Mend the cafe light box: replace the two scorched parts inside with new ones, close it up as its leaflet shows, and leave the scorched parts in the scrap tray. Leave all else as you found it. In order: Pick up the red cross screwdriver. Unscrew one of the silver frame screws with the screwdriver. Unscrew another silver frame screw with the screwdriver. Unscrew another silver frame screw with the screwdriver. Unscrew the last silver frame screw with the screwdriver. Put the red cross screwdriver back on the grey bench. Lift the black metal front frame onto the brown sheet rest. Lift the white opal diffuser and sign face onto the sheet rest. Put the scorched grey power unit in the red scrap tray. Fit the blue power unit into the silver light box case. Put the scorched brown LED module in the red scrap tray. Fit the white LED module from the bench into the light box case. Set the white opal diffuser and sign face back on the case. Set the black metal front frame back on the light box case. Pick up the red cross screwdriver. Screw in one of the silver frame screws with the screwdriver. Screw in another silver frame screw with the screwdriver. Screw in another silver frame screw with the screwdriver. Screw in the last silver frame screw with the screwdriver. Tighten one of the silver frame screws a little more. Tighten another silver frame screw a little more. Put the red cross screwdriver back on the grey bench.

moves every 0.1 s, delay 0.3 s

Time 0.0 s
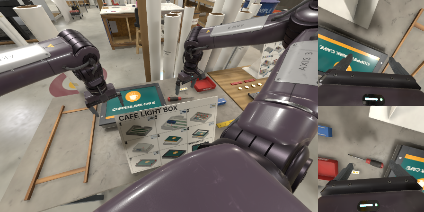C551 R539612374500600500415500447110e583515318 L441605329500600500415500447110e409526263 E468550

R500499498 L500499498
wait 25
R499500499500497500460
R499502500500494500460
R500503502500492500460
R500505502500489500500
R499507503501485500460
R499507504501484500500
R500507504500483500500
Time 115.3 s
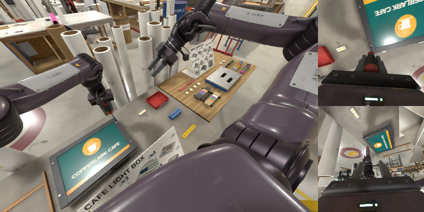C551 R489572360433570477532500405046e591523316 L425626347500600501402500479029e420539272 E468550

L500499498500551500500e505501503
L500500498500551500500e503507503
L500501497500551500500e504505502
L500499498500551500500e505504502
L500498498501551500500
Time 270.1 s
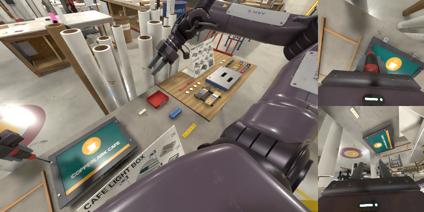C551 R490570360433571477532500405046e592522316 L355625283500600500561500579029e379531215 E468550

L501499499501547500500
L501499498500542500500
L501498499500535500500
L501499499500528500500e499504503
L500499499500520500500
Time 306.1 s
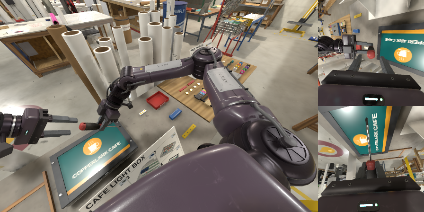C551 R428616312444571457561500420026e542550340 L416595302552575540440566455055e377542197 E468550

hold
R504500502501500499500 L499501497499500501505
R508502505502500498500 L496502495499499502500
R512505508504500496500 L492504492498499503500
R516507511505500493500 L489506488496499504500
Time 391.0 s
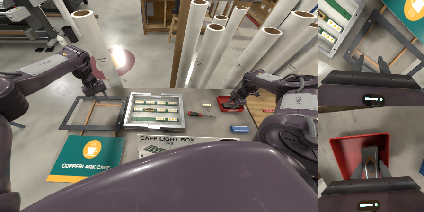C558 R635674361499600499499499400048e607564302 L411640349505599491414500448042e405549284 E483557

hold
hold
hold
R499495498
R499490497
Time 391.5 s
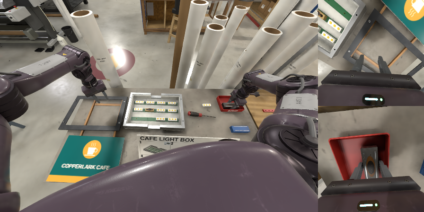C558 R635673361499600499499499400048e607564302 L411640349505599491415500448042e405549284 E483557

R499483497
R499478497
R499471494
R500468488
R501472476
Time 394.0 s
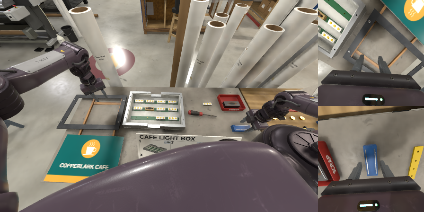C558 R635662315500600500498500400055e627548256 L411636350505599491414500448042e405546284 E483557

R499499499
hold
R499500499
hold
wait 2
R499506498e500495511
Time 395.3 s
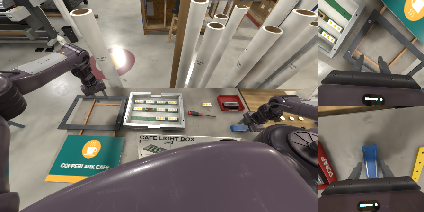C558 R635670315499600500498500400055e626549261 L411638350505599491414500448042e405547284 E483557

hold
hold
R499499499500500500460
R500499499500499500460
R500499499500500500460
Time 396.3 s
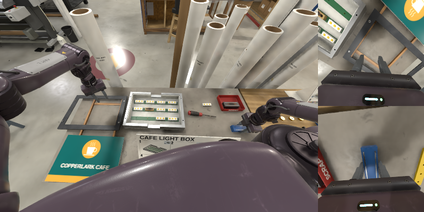C558 R635672314499600500499500400040e626549262 L411638350505599491414500448042e405547284 E483557

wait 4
R499494499
R499489498
R500483498
R500477498
R497470499
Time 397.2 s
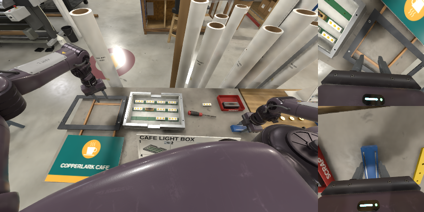C558 R634669314499600500499500400040e626549260 L411638350505599491414500448042e405547284 E483557

R492465501e500498484
R480466505
R469470509
R461478511
R457486512500501500500
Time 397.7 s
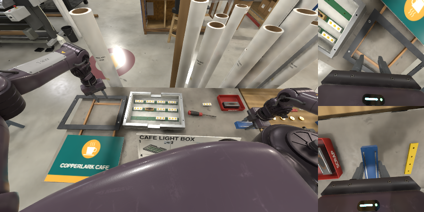C558 R630653316500600500499500400040e626545252 L411637350505599491414500448042e405547284 E483557

R455491512
R455492512
R454493511
R454494510500501500500
R453495509
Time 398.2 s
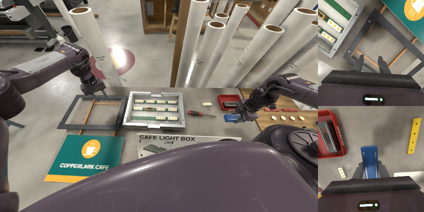C558 R605645323500600500498500400040e627546257 L411637350505599491414500448042e405547284 E483557

R454496508
R453497507
R453498506
R452498505500501501500e487503540
R452498504
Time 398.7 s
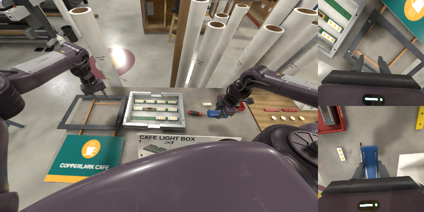C558 R582644328500600500497500400040e625550272 L411637350505599491414500448042e405547284 E483557

R453498504500500500500
R454499503e478505541
R454498503
R454497502
R453498500
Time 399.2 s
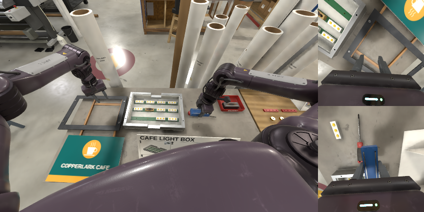C558 R557645331500600499496499400040e616554293 L411638349505599491414500448042e405548284 E483557

R453498500e464496537
R453499500e460488536
R453499501e458490533 Le504503503
R452501499e455491530
R453501499
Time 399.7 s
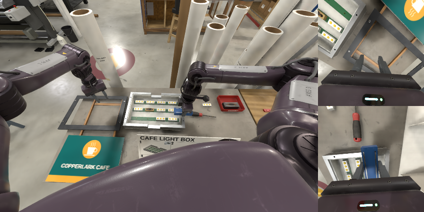C558 R529647332500600499496499400040e598555312 L411640349505599491414500448042e406548284 E483557

R453499500e454498521
R454501499
R454502501
R454504501
R454505500
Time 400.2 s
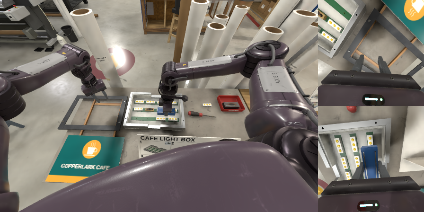C558 R506646333500600499496499400040e574551325 L411638349505599491414500448042e406547284 E483557

R455506500
R455508499e452506500
R457512498
R467519498
R479525499
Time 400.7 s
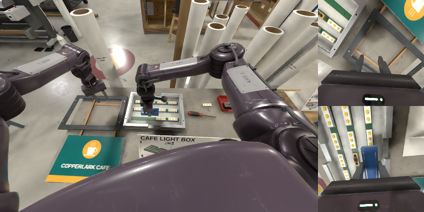C558 R480650333500600499496499400040e549556328 L411639349505599491414500448042e406548284 E483557

R490525501
R499523500
R502516499
R503510499
R502504500
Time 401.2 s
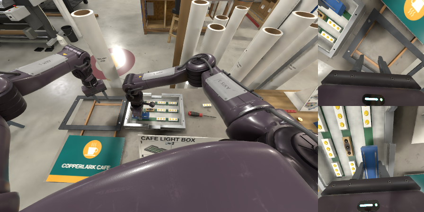C558 R469665333500600499496499400040e536564325 L412639349505599491414500448042e406548284 E483557

hold
hold
hold
hold
hold
R502499499
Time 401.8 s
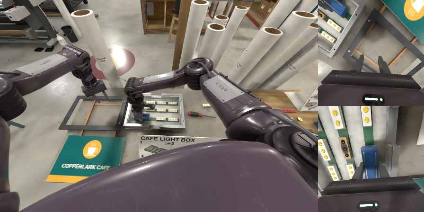C558 R469667333500600500496500400040e536565325 L411639349505599491414500448042e406548284 E483557

R503499499
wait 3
R501500499
R501502499
R502504499
R502504499
R501503499
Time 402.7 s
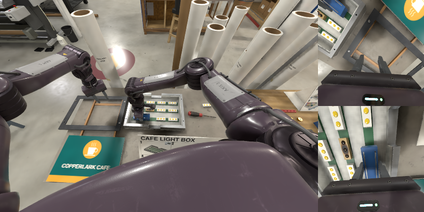C558 R470667334500600500496499400040e536566325 L411639349505599491414500448042e406548284 E483557

R501502499
R501502499
R501502499
R501502499
R501502499
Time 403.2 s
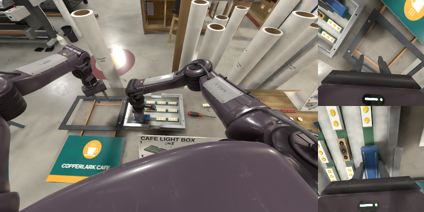C558 R470670334500600500496500400040e536567325 L412639349505599491414500448042e406548284 E483557

R501501499
R501501499
R502501499
R502501499
R502502500
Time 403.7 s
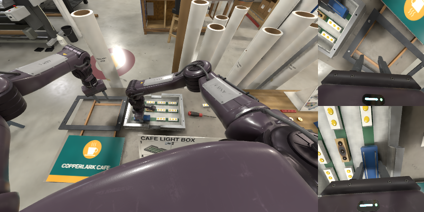C558 R470671334500600500496500400040e536568324 L411639349505599491414500448042e406548284 E483557

R502503500
hold
hold
hold
R502502500
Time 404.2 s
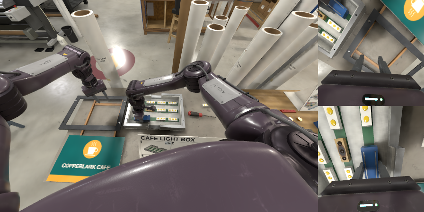C558 R470671334500600500496500400040e535568325 L411639350505599491414500448042e406548285 E483557

R502500500
R502498500
R502497500
hold
hold
hold
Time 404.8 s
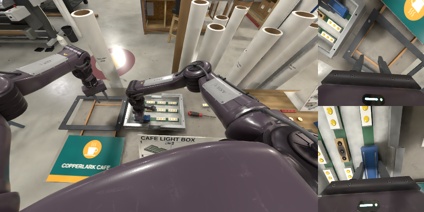C558 R470671333500600500496500400040e536568324 L412639349505599491414500448042e406548284 E483557

hold
hold
R502496500
hold
R502495500
hold
R502497499
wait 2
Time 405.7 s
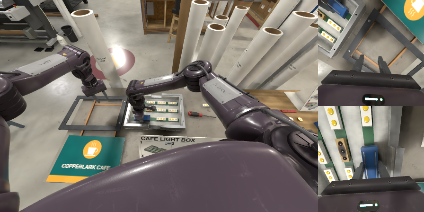C558 R470670334499600499496499400040e536567324 L412639349505599491414500448042e406548284 E483557

R502501499
R502502499
R502502499
R502502499
R502502499
R502503499
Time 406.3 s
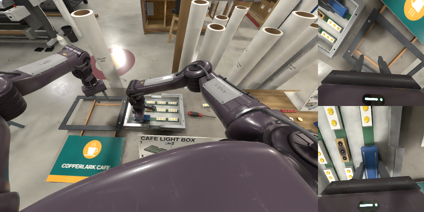C558 R470671334499600500496499400040e536568324 L412639349505599491414500448042e406548284 E483557

hold
R502504499
hold
hold
hold
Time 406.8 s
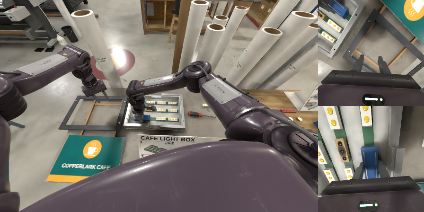C558 R470671334499600500496500400040e536568325 L411639350505599491414500448042e406548285 E483557

R502502499
R502501499
R502499499
R502498499
hold
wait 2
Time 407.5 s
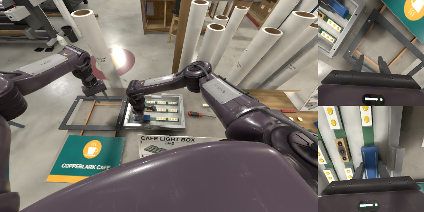C558 R470671334499600499496499400040e536568324 L412640349505599491414500448042e406548284 E483557

R502498499500500500514
R502499499500500500509
hold
hold
hold
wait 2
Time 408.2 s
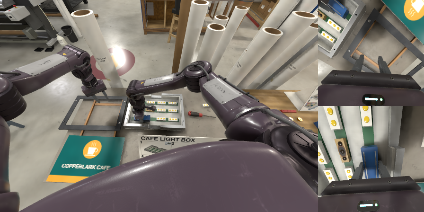C558 R470671334500600499496499400053e536568324 L411639349505599491414500448042e406548284 E483557

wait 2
R501495498
R501490498
R501483500
R503478502
R508477507
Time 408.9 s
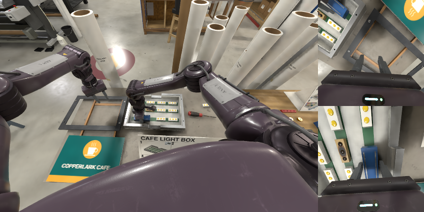C558 R470670333500600499496499400049e537567325 L412639349505599491414500448042e406548284 E483557

R512479513
R516486520
R519494523500500500485e508492502
R520500525
R519505525
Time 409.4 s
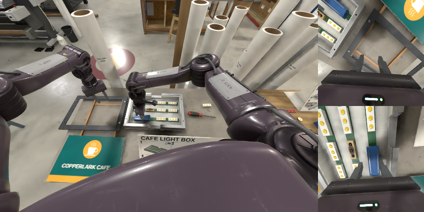C558 R475659339499600500496500400049e542561327 L411639349505599491414500448042e406548284 E483557

R514511517
R509514510
R504514504
R502510501
R501505499
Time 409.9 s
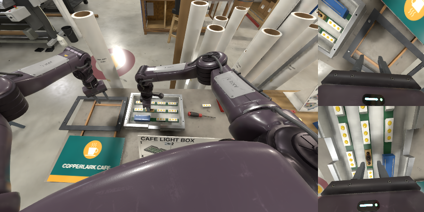C558 R483664350499600499496499400034e546563327 L411641349505599491414500448042e406549284 E483557

hold
hold
hold
R501495499500500500515e499503501
R500491498
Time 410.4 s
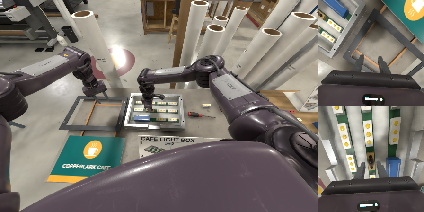C558 R483667351500600500496500400034e545564327 L411641349505599491414500448042e406548284 E483557

R497487494
R493486488
R488490481
R483494476
R482498473
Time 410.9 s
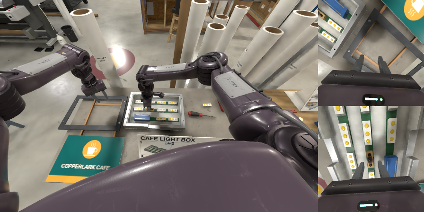C558 R481661349499600500496500400049e546561327 L411639349505599491414500448042e406547283 E483557

R482500474
R485503477
R490507482
R495509490
R499508496
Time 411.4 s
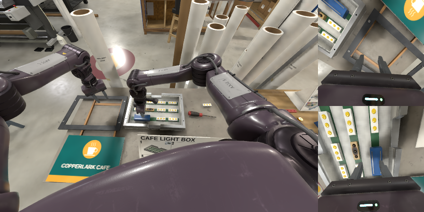C558 R471660335500600500496500400049e540563326 L412639349505599491414500448042e406547284 E483557

R501505499
hold
hold
hold
R501505499501500500495
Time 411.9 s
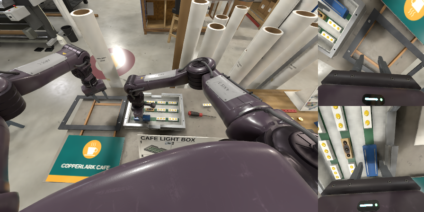C558 R470664334500600499496499400049e538565325 L411639349505599491414500448042e406547284 E483557

R502511499
R502514499
R502513499
R501508499
R501502499
hold
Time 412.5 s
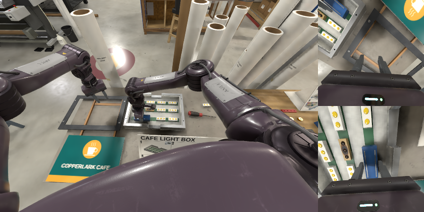C558 R470669334500600500496500400044e537568324 L411639349505599491414500448042e406547284 E483557

hold
hold
R501499500500500500497
R501499500500500500496
R501499499500500500509
hold
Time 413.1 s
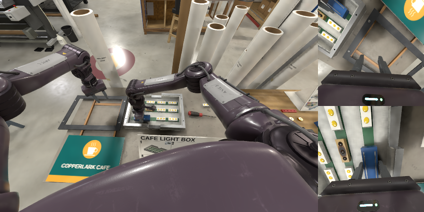C558 R470670334500600500496500400044e537569324 L411639349505599491414500448042e406547284 E483557

R501499499500500500497
R501499499500500500497
hold
hold
R501500499500500500496
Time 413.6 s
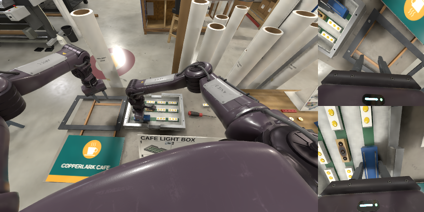C558 R470670334500600500496500400043e537569324 L411639349505599491414500448042e406547284 E483557

hold
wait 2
R502499499500500500496
R502499499500500500509
hold
hold
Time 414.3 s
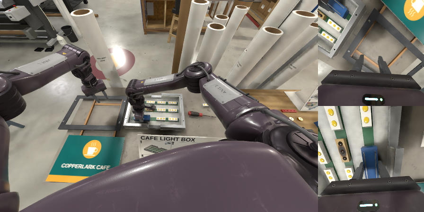C558 R470670333500600500496500400040e537569324 L411639349505599491414500448042e406547284 E483557

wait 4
R502498499
R502497499
R502496499e498496501
hold
R501495499
R501495499
R501496499
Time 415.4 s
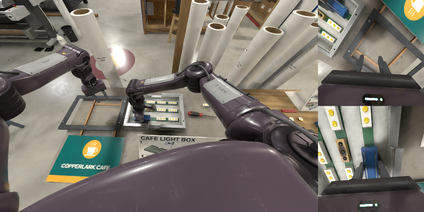C558 R471669333500600500496500400040e537567325 L412638349505599491414500448042e406547283 E483557

R501497499
hold
hold
hold
R501498499501500501490
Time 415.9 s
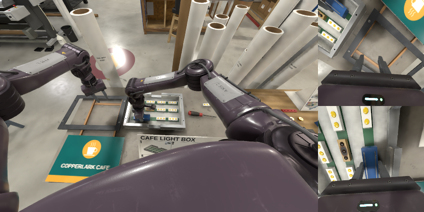C558 R471667333500600500496500400040e537567325 L411638349505599491414500448042e406547284 E483557

hold
R501499499500500500500
R501498499
R501496498
R501493499
R501491499
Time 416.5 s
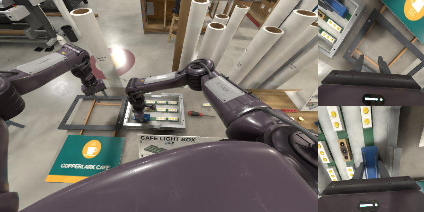C558 R471667333500600500496500400040e537566325 L411638349505599491414500448042e406547284 E483557

R501490499
R502491499
R502494499
R501497499
R501498499
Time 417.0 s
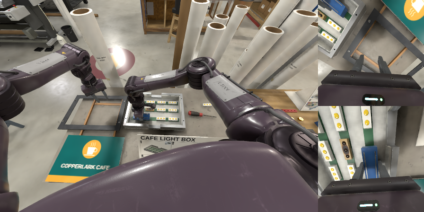C558 R470664333500600500496500400039e538565326 L411638349505599491414500448042e406547284 E483557

hold
hold
R501502499
R501505499
R501506498
R501505498
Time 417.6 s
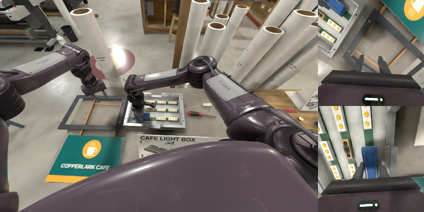C558 R471663333500600500496500400039e538564326 L411638349505599491414500448042e406547284 E483557

R501505498
R500505499
R500504499
R501503500
R502502500
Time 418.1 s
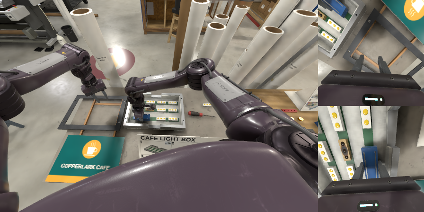C558 R470667333500600500496500400039e537567325 L411638349505599491414500448042e406547284 E483557

R501502499
R501501499
R501501499
R501502499
hold
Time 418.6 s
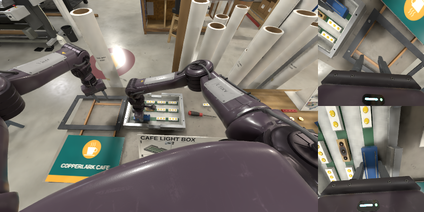C558 R470668333500600500496500400039e537567325 L411638349505599491414500448042e406547284 E483557

R501502499
R501503499
R501504499
hold
hold
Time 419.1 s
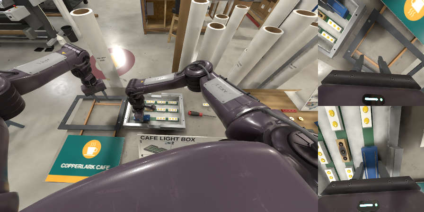C558 R470669334500600500496500400039e537568325 L411638350505599491414500448042e406547284 E483557

hold
hold
R501503499
R501503499500500500515
R501502499500500500509
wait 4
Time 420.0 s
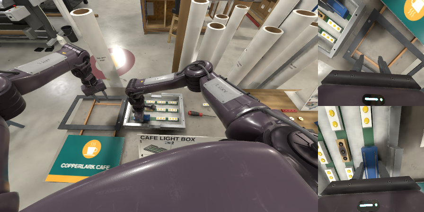C558 R470669334500600500496500400053e537568325 L411638349505599491414500448042e406547284 E483557

hold
hold
hold
R501496499
R501490499
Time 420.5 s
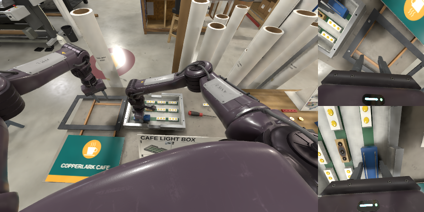C558 R470669333500600500496500400048e537568325 L411638349505599491414500448042e406547284 E483557

R501483500
R502479501
R507478507e505485503
R512480514
R517486521
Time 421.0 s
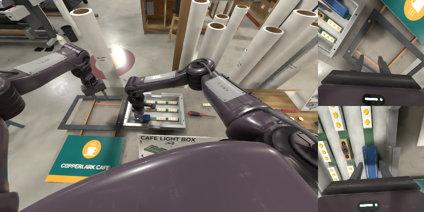C558 R471662334500600500496500400048e538565326 L412638349505599491414500448042e406547284 E483557

R519494524500500500486
R520499526
R519504524
R514510517
R509516510
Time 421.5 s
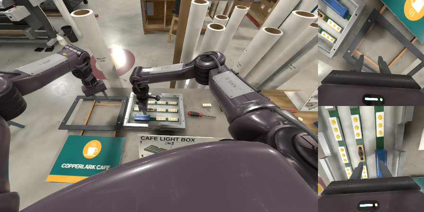C558 R479659346500600500496500400048e545561327 L411639349505599491414500448042e406548284 E483557

R504515504500500500500
R501510500
R501505498
hold
hold
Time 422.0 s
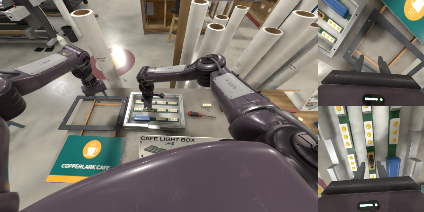C558 R483665351500600500496500400034e545564327 L411639349505599491414500448042e406548284 E483557

hold
R501504499
R500510498
R500512497
R500511497
R500506498
